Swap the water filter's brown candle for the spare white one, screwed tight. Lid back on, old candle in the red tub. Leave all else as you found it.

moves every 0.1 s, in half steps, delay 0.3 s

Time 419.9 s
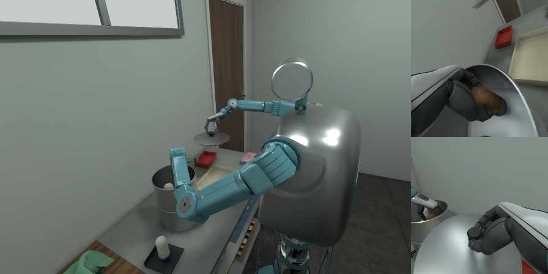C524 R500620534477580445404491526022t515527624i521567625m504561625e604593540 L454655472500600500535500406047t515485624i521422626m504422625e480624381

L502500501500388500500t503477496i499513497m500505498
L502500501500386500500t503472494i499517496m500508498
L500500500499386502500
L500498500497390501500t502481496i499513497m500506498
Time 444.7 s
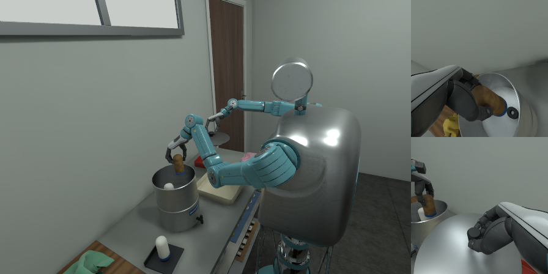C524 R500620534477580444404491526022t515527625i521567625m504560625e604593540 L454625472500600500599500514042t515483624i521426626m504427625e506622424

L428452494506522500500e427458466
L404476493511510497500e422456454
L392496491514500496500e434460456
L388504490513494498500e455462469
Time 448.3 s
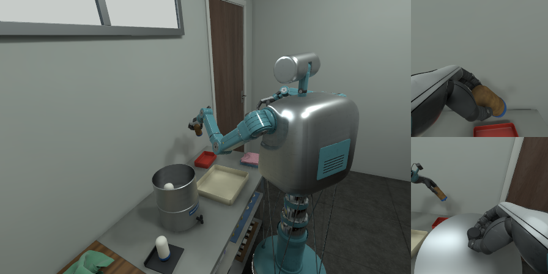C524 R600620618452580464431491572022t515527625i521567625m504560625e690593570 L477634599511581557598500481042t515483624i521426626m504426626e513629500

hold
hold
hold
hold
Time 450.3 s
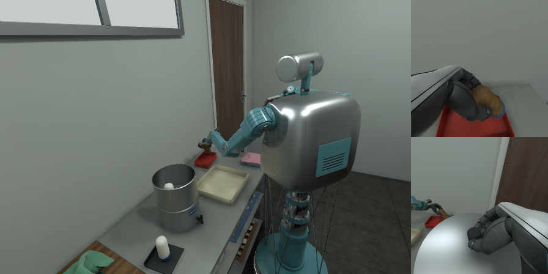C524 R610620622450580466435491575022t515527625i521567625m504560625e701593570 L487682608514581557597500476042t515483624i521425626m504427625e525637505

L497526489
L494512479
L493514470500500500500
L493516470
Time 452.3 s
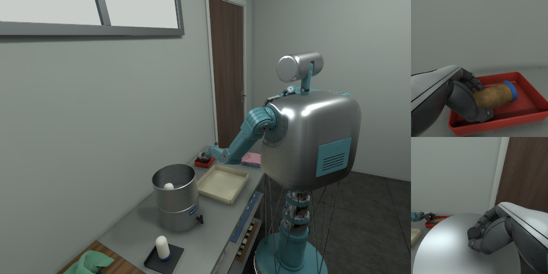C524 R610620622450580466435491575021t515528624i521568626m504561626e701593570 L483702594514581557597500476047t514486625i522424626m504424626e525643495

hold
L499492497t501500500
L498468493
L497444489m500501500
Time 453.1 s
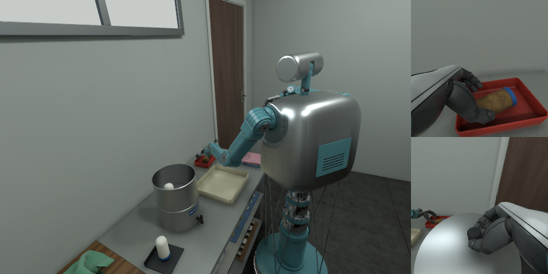C524 R610620622450580466435491575021t515527624i522567625m504560625e701593570 L483696593514581557597500476058t515490625i522416626m504416625e524644491

L501404469492516506500
L505398464487520507500
L506398462485522508500e443470476
L506398462484524510500
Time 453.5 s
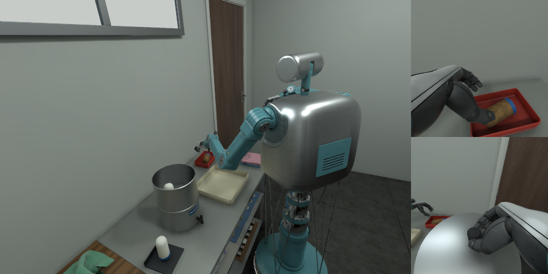C524 R610620622450580466435491575021t515527624i522567625m504560625e701593570 L483678589514583555596502473061t515491625i522415626m504415625e519645485

L506398462486524510500
L506396460485524508500
L506398456482526509500
L505402451481526513500
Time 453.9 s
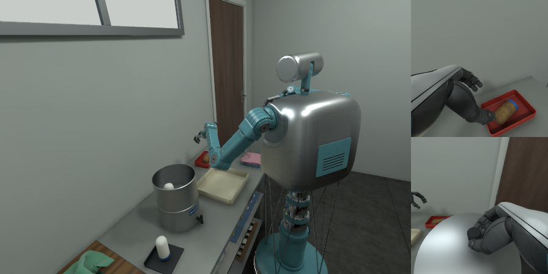C524 R610620622450580466435491575021t515527624i522567625m504560625e701593570 L484654579516589543590505456062t515492625i522415626m504414625e509639479

L502410440478528516500
L501426431474530517500
L498460422469528519500
L496490421469524519500
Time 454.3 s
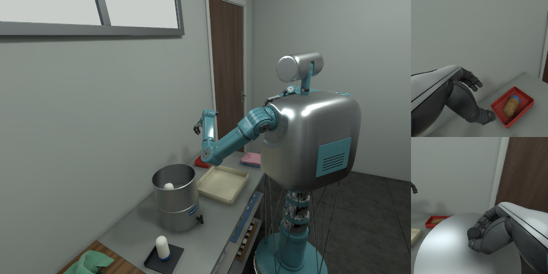C524 R610620622450580466435491575021t515527624i522567625m504560625e701593570 L486634569514595529580506440062t515492625i522415626m504414625e498630478

L496506434474520517500
L496508455482514511500
L497506478490506505500
hold
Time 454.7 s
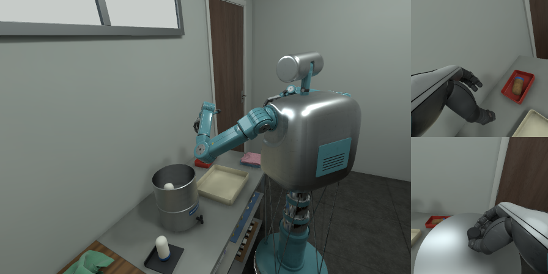C524 R610620622450580466435491575021t515527624i522567625m504560625e701593570 L485627552504600506566502425062t515492625i522415626m504414625e490621472

hold
hold
B498503505
Rt502510498i499494499m500497499 B494511515
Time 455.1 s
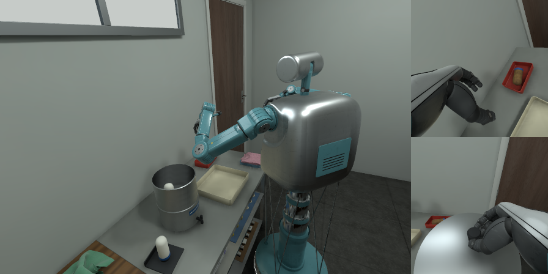C524 R610620622450580466435491575021t515527624i522567625m504560625e701593570 L484628547500600500563500422062t515492625i522415626m504414625e489619467

B488520528
B482529541
L495500494 B477536552
B473541561
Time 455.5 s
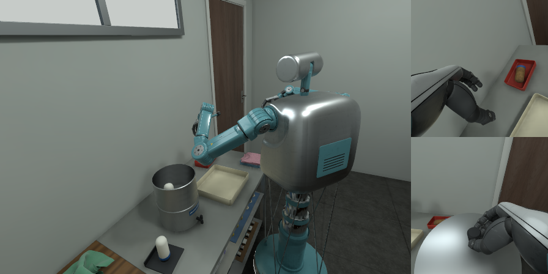C524 R604620620451580465432491573021t515527624i522567625m504560625e697593570 L480628541500600499565500424062t515492625i522415626m504414625e487618463

B470545567
B469548571
B468549573
B468548572
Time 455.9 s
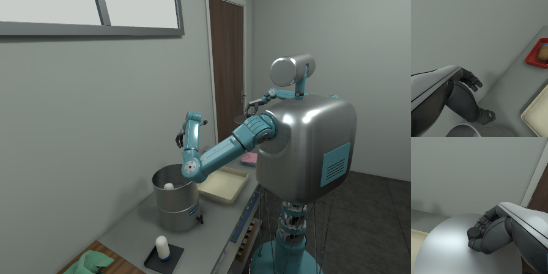C524 R567620599458580457421491561021t516527624i521568626m504560625e671593567 L459628501500600500577500437062t515492625i522415626m504414625e479618429

B470545567
B474541560
B478535552
B482528542
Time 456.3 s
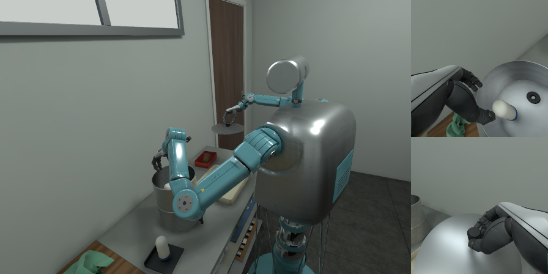C524 R525620564469580449409491541021t516528624i521568626m504560625e633593556 L441628444500600500589500455062t515492625i522415626m504414625e478618379

B488520530
B494511516
hold
hold
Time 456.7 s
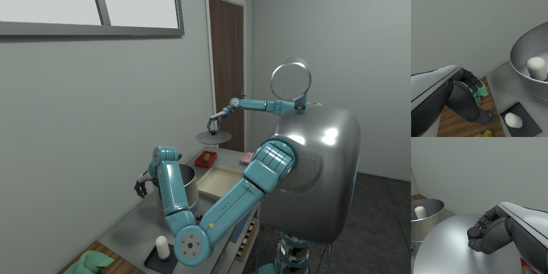C524 R503620538476580445405491528021t516528624i521568626m504560625e608593543 L437628408500600500595500468062t515492625i522415626m504414625e483619343

hold
hold
hold
hold
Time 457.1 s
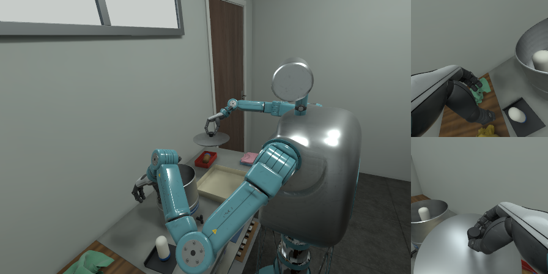C524 R500620533478580444404491526021t516528625i521568626m504560625e604593540 L437628401500600500596500471062t515492625i522415626m504414625e485619337

hold
hold
hold
L500530500
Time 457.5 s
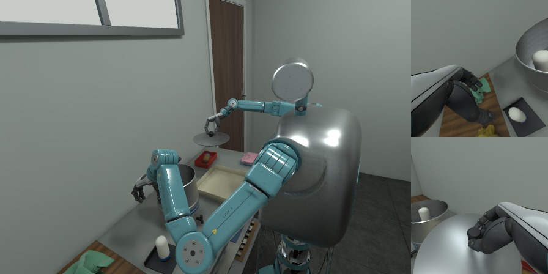C524 R500620533478580444404491526021t516528625i521568626m504560625e604593540 L437628401500600500596500471062t515492625i522415626m504414625e485618337

L500564500
Rt500509498i499493498 L501590498
L501602498
L500610500
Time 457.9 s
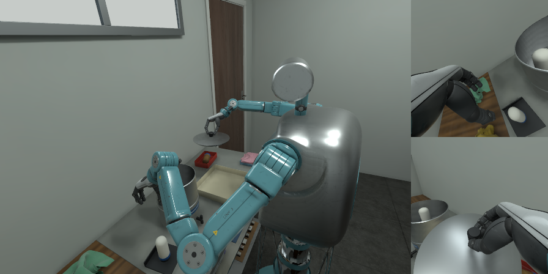C524 R500620533478580444404491526021t516528625i521568626m504560625e604593540 L437630401500600500596500471062t515492625i522415626m504414625e486619336

L500610500
L501608498
L503604499
L502592501
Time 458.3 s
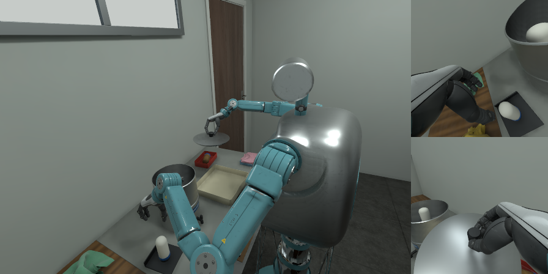C524 R500620533478580444404491526021t515527625i521567625m504560625e604593540 L437654401501600500596499471062t515492625i522415626m504414625e494627333

L502576501
L500564500
L500556500
L500550500
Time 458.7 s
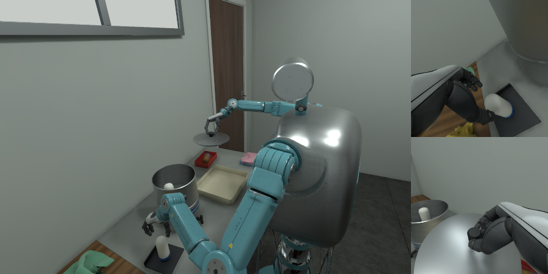C524 R500620533478580444404491526021t515527625i521567625m504560625e604593540 L437673401501600500596499471062t515492625i522415626m504414625e501633333

L500542500
L500524500
L500508500
hold
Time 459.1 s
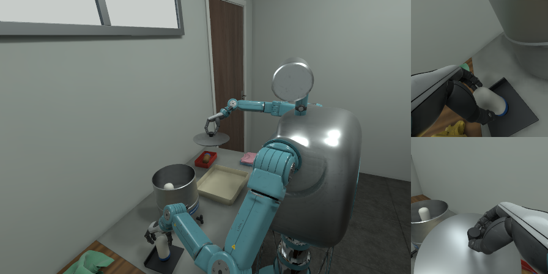C524 R500620533478580444404491526021t515527625i521567625m504560625e604593540 L437686401501600500596499471062t515492625i522415626m504414625e505637335

Lt500498500i500502500m500503500
Lt500496500i500505500m500505500
hold
Lt500496500i500505500m500505500
Lt500496500i500505500m500505500
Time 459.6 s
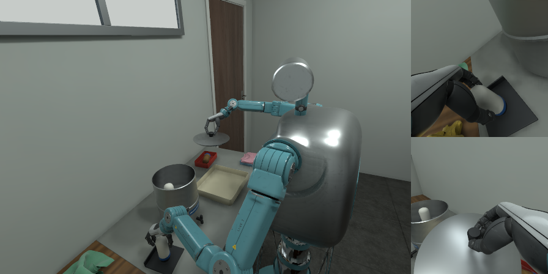C524 R500620533478580444404491526021t515527625i521567625m504560625e604593540 L437689401500600500596500471061t515491625i522415626m504415625e506638336

Li500505500m500505500
Lt500496500i500505500m500505500
Lt500496500i500506500m500505500
Lt500496500i499500500m500505500
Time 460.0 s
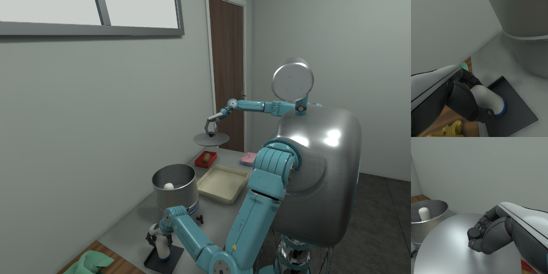C524 R500620533478580444404491526021t515527625i521567625m504560625e604593540 L437689401500600500596500471052t515487625i522420626m504420625e506638336

Li499503499m500501499
Lt500490498i499507498m501502499
Lt501483497i500512498m501505499
Lt501482496i500512498m501506499
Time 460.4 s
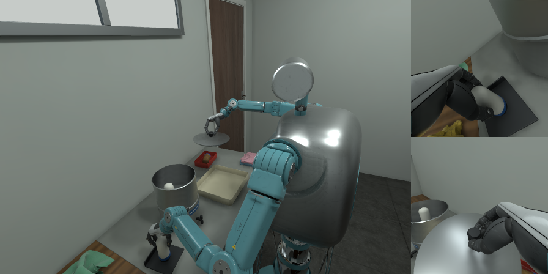C524 R500620533478580444404491526021t515527625i521567625m504560625e604593540 L437688401500600500596500471044t516484625i522425626m504425626e506638336

Lt501481496i500513497m500508498
hold
hold
L500476500i499513498
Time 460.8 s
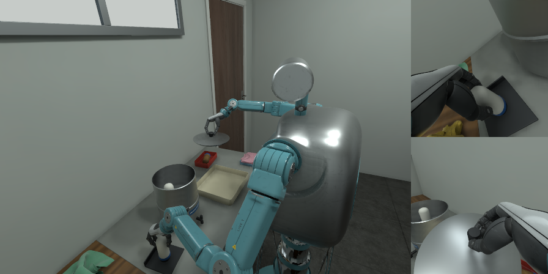C524 R500620533478580444404491526021t515527625i521567625m504560625e604593540 L437689401500600500596500471042t515482624i522426625m504425625e506638336

L500452500
L499434502501502503500
L499426504501504503500
L494412511499508502500
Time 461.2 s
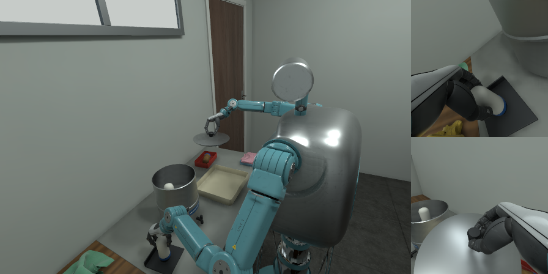C524 R500620533478580444404491526021t515527625i521567625m504560625e604593540 L437688401501600500596499471041t515483624i522426625m504426625e505638335

L490402518499514504500
L486394523501516504500e455462503
L486392523501516504500e452460506
L488390524501518504500
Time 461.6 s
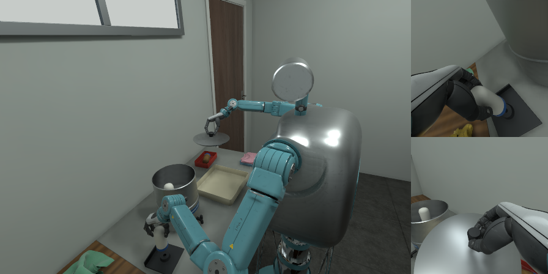C524 R500620533478580444404491526021t515527625i521567625m504560625e604593540 L436672402499600500595501468041t515483624i522426626m504426625e501633334

L488390525501518504500
L486390525503518505500
L488392525503518505500
L490394530501518504500
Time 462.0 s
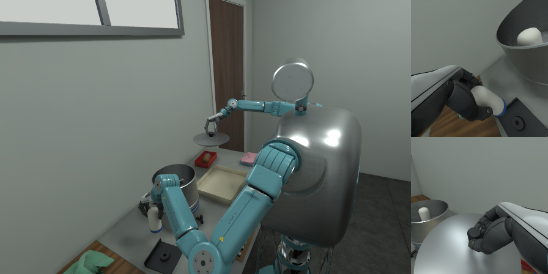C524 R500620533478580444404491526021t515527625i521567625m504560625e604593540 L434649407495600501590504456041t515483624i522426626m504426625e491625335

L496398541501518504500
L508414559501518503500
Rt500510498m501497499 L521434578500518500500
L533462594499516497500
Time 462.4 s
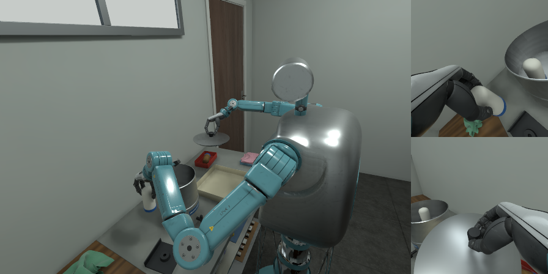C524 R500620533478580444404491526021t515527625i521567625m504560625e604593540 L431626412492600502583508445041t515483624i522426626m504426625e482617341

L541486601499512497500
L545502602499510496500t503481496
L548506601497510495500
L548508601497510495500
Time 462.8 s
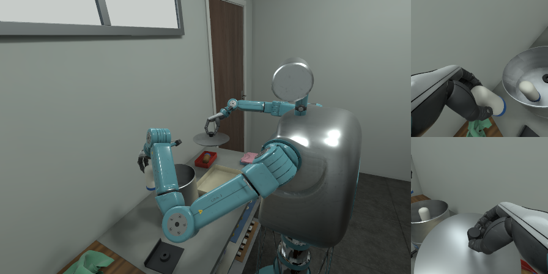C524 R500620533478580444404491526021t515527625i521567625m504561625e604593540 L435612428492600503575508435041t515483624i522426626m504426625e474612357

L546508601499508496500
L545508596499508496500
L542508587499508496500
L533506569499508496500t500482496
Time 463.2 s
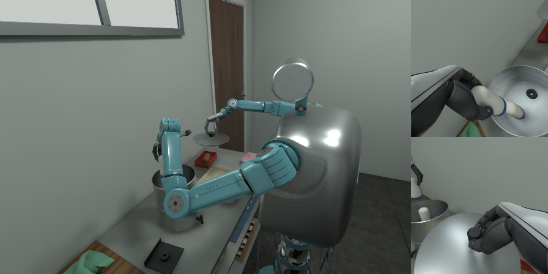C524 R500620533478580444404491526021t514527625i521567625m504561625e604593540 L443613447496600501571504430041t516482624i522426626m504426625e473612376

L524504550
L513500525
hold
hold
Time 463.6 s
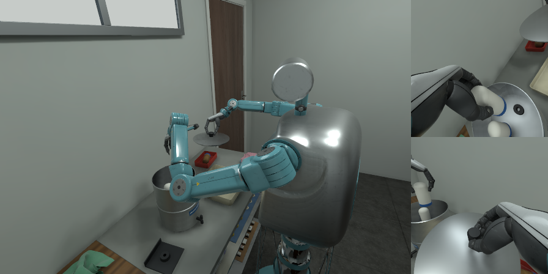C524 R500620533478580444404491526021t514527625i521567625m504561625e604593540 L453615468500600500566500425041t516482624i522426626m504426625e475610391

hold
hold
L500524500500486500500
L500548500500470500500
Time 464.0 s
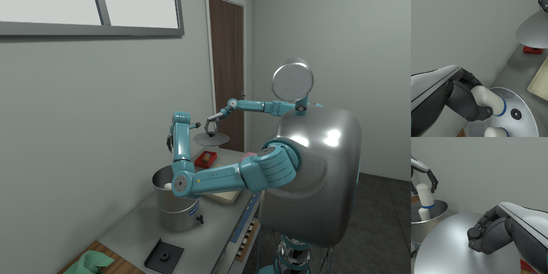C524 R500620533478580444404491526021t514527625i521567625m504561625e604593540 L455616471500600500566500425041t516483624i522426626m504426625e476610394

L499560502500464500500
Rt502510497 L499558502500462500500
L500560500500462500500
L500560500500462500500
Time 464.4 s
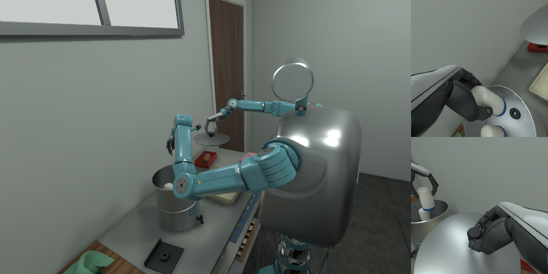C524 R500620533478580444404491526021t514527625i521567625m504561625e604593540 L455621471500600500573500432041t516483624i522426626m504426625e477613394

L500560500500462500500
L499558502500462500500
L499558502499464502500
L502556501499466502500
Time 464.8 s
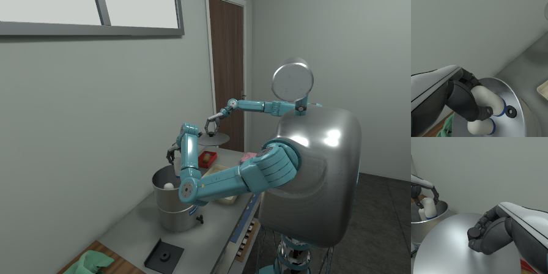C524 R500620533478580444404491526021t515527624i521567625m504560625e604593540 L454634472500600501589500455041t516483624i522426626m504426625e482619395

L500544500500474500500
L500532500500486500500
L500522500500494500500
L501520498
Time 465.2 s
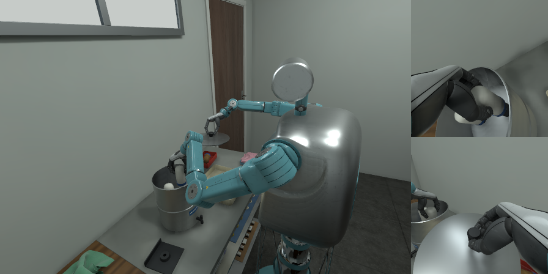C524 R500620533478580444404491526021t515527624i521567625m504560625e604593540 L454646472500600501598500481041t516483624i522426626m504426625e487625399

L502518501
L500516500
L500510500
hold
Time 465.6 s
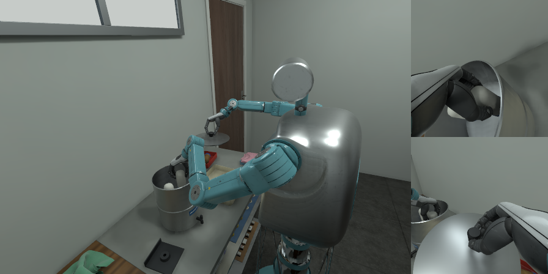C524 R500620533478580444404491526021t515527624i521567625m504560625e604593540 L454652472500600500599500488041t516483624i522426626m504426625e489627399

hold
L501500498500522500500e488496479
L501500498500546500500
L501500498500572500500
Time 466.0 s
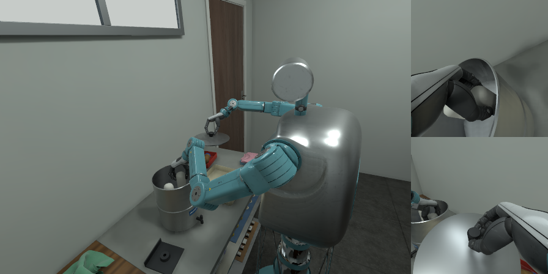C524 R500620533478580444404491526021t515527624i521567625m504560625e604593540 L454654472500600501599500488041t516482624i522426626m504426625e489628399

L501500498498594499500
L501500498500604500500
L501500498500602500500
L499500497502584501500
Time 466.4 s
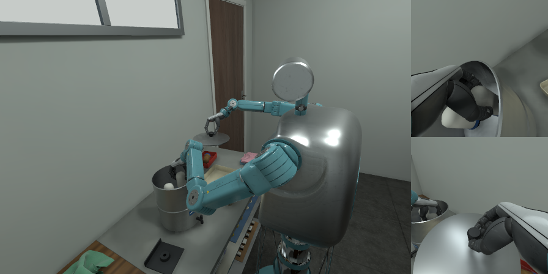C524 R500620533478580444404491526021t515527624i521567625m504560625e604593540 L454654472500600500591500459041t516482624i522426626m504426625e486627392

L498500499503560499500
L498498499501532498500
L498494499500512500500
L498492499
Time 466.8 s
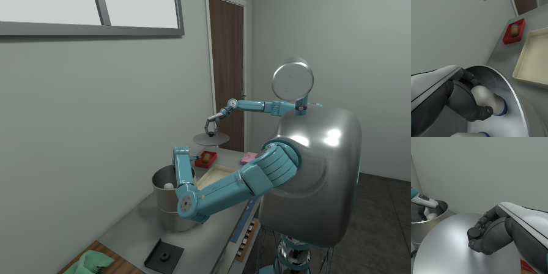C524 R500620533478580444404491526021t515527624i521567625m504560625e604593540 L454655472499600500543500410041t516482624i522426626m504426625e480623381

hold
L498490499
hold
hold
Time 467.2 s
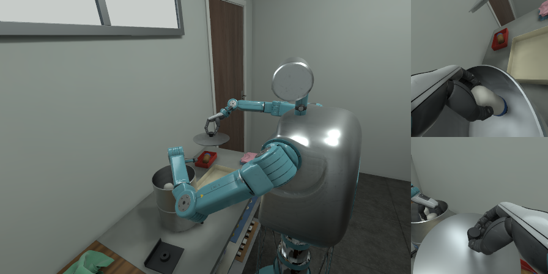C524 R500620533478580444404491526021t515527624i521567625m504560625e604593540 L454654472500600500529500404041t517482624i522426626m504426625e479622381

L500496500t499491499i499507499m500503499
L500500500t499500500i499500500m500501500
L498500499500502500500t500501500i500499500m500499500
Lt500501500i500498500m500498500
L500502500500502500500t500502500i500498500m500497500
L501502498500498500500t500499500i500500499m500499500
L501502498500468500500t499505500i500494500m500494500
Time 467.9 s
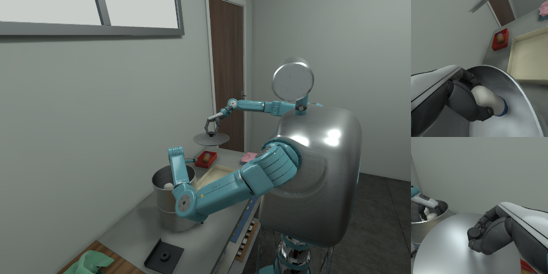C524 R500620533478580444404491526021t515527624i521567625m504560625e604593540 L454654472500600500529500404044t517484624i521425626m503426625e479622381

L500500500498432499500t499506500i500493500m500493500
L502500501498406499500t499504500i500493500
L502500501500392500500i500497500m501497500
L502500501502386501500t499500500e532514571
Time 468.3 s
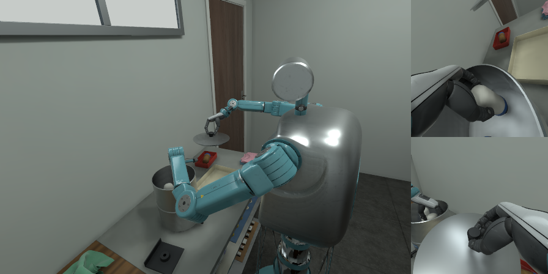C524 R500620533478580444404491526021t515527624i521567625m504560625e604593540 L454655472500600500537500407048t517485624i522422625m503423625e480623381

L501500503499386502500
L499500502497386501500
L502500501497388501500t500496500i499502500m500503500
L504500499497404501500t500494500i499504500m500505500
